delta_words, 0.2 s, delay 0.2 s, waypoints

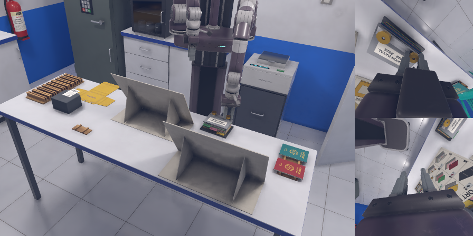R 95 593 1474, 0 100 0, 14 0 -99, 36. L 297 840 1273, 0 100 0, 100 0 -2, 24. Base. Camera 915, 2 56 83, 100 -3 0

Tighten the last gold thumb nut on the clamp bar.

R right 0 ccw 1 L right 0 tipaway 0 open 14 B499500500
